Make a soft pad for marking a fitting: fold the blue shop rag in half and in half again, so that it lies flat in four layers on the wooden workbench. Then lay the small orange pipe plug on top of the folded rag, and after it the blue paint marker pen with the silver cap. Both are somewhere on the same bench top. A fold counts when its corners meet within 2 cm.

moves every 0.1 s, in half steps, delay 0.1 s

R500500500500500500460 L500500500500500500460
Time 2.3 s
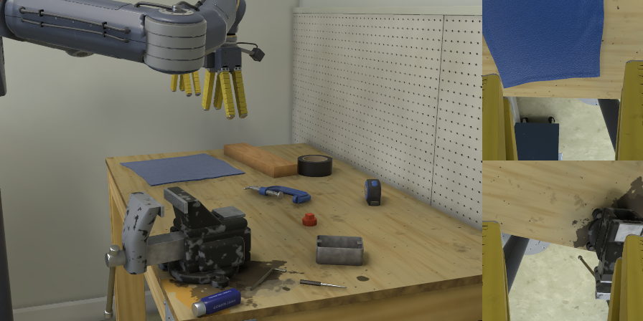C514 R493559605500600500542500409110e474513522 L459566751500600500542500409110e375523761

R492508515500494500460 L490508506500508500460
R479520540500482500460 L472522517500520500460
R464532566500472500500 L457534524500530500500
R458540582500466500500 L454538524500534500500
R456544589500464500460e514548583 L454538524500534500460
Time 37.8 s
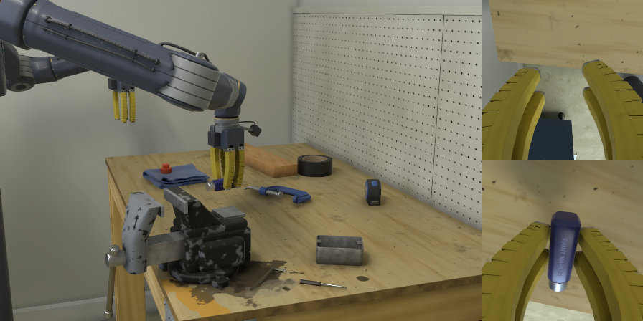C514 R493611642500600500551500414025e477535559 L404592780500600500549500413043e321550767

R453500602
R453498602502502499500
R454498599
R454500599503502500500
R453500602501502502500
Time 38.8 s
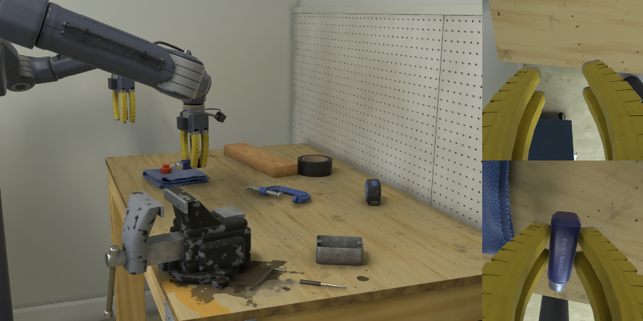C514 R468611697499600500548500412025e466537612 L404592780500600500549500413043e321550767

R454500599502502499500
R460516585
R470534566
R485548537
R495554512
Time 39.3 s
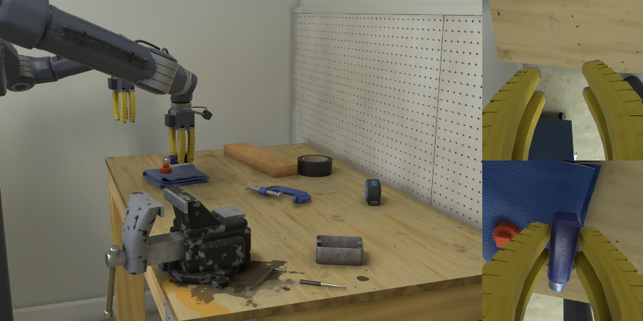C514 R457614721499600500547500412025e448537637 L404592780500600500549500413043e321550767

R502548499
R502534499
R500516500
hold
hold
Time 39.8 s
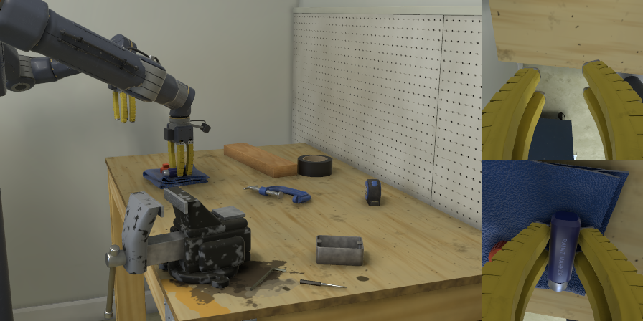C514 R456624723500600500547500412025e441542641 L404592780500600500549500413043e320550767

R502500499500502500500
hold
hold
R500500500500500500518
hold
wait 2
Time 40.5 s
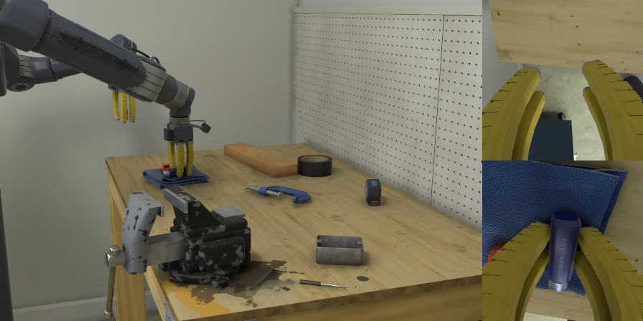C514 R456624722500600500546500411025e441542640 L404592780500600500549500413043e320550767

hold
hold
R500496500
R500474500
R502446499
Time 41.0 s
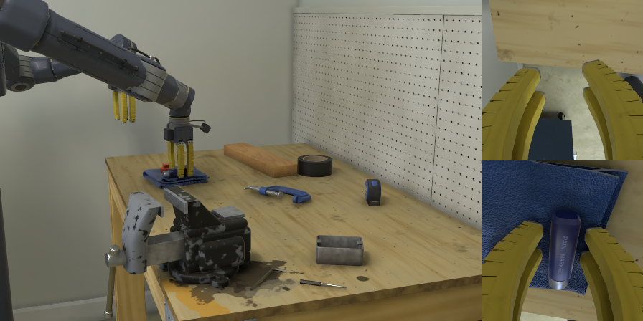C514 R456624722500600500546500411041e442542640 L404592780500600500549500413043e320550767

R501426489
R498424473
R494436444
R491452417e576478417
R491460402
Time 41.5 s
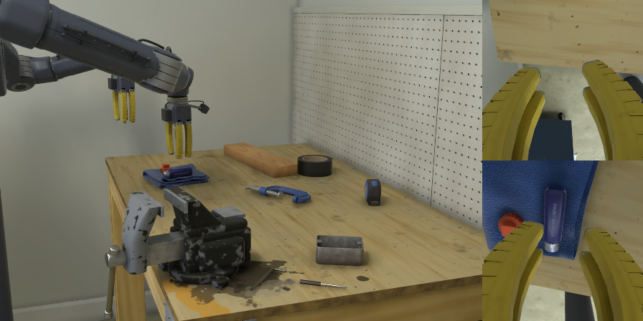C514 R455607716501600501546501411041e455535630 L404592780500600500549500413043e320550767

R490464400
R490464400
R492466406
R491472423
R494482444
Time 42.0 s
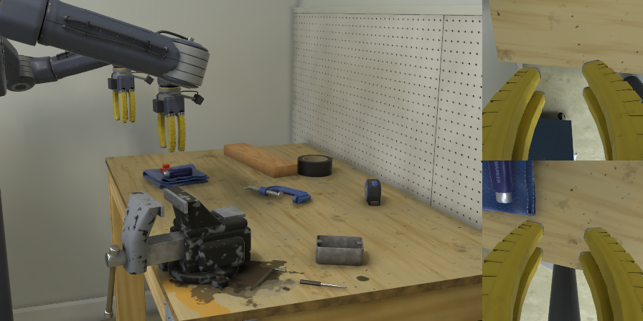C514 R453597691501600502546501411041e471529606 L404592780500600500549500413043e320550767

R496492469
hold
hold
hold
hold
